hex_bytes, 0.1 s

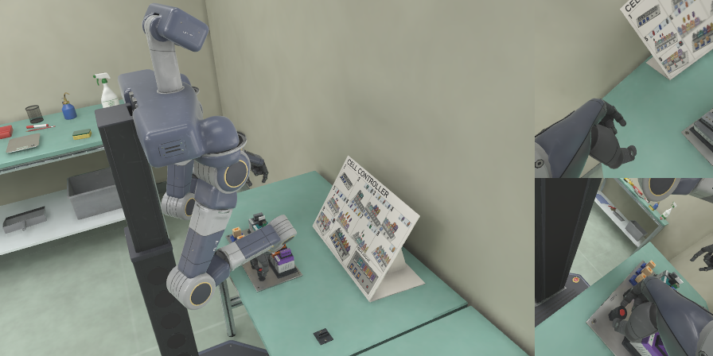R -111 940 1092, 0 100 0, -60 0 80, 13, tips 16 28 125, 15 67 126, 7 45 69, -10 41 62, -22 40 56. L -120 842 1491, 0 100 0, -95 0 -30, 24, tips 15 -19 124, 15 -73 125, 7 -43 74, -10 -40 66, -21 -39 59. Base. Camera 986, -5 49 87, 100 9 0

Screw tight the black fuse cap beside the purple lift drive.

800800800800800800D437C87FD7F38427F87F4800800800800800800800800800800800800800800800BFF800800800800800800800800800800800800800800800800800800
